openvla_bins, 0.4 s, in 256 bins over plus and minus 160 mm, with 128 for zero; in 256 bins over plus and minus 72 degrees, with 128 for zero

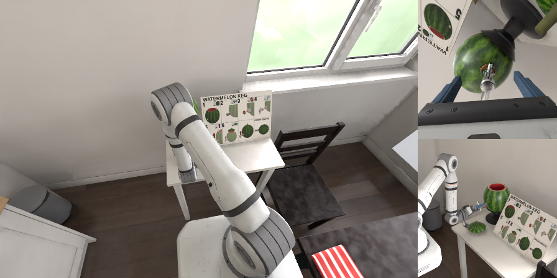R -128 -14 889, -17 -75 64, -70 55 46, 102. Base. Head -10 50. Camera 837, 0 -64 -77

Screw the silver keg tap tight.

128 128 128 128 128 128 144 128 128 128 128 128
